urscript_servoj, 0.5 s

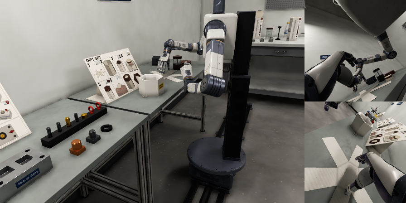R joints 18 52 -24 115 81 -74 -41, 431 -211 873, 1 1 -100, 24 97 2, 96, tips 15 -12 123, 21 106 124, 4 106 125, -13 107 122, -28 104 102. L joints -1 52 -64 121 11 42 11, 243 -2 931, 26 -94 -21, -7 20 -98, 42, tips 15 -18 124, 24 -75 125, 6 -76 125, -10 -40 66, -21 -39 59. Torso joints 704. Base. Camera 114 1513 1327, 23 -89 -39, -97 -23 -5
servoj([0.3124, 0.9100, -0.4237, 2.0156, 1.4059, -1.2852, -0.7167]) # right
rq_move(0) # right
set_thumb([0.015, -0.012, 0.123]) # right
set_index([0.021, 0.106, 0.124]) # right
set_middle([0.004, 0.106, 0.125]) # right
set_ring([-0.013, 0.107, 0.122]) # right
set_little([-0.028, 0.104, 0.102]) # right
servoj([-0.0117, 0.9060, -1.1146, 2.1185, 0.1911, 0.7316, 0.1876]) # left
rq_move(143) # left
set_thumb([0.015, -0.018, 0.124]) # left
set_index([0.024, -0.075, 0.125]) # left
set_middle([0.006, -0.076, 0.125]) # left
set_ring([-0.010, -0.040, 0.066]) # left
set_little([-0.021, -0.039, 0.059]) # left
set_torso([0.704])
set_base([0.000, 0.000, 0.0000])

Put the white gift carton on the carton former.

servoj([0.3130, 0.9097, -0.4240, 2.0144, 1.4062, -1.2855, -0.7173]) # right
servoj([-0.0341, 0.6725, -1.2550, 1.7018, 0.0349, 1.1480, 0.1632]) # left
set_index([0.024, -0.074, 0.125]) # left
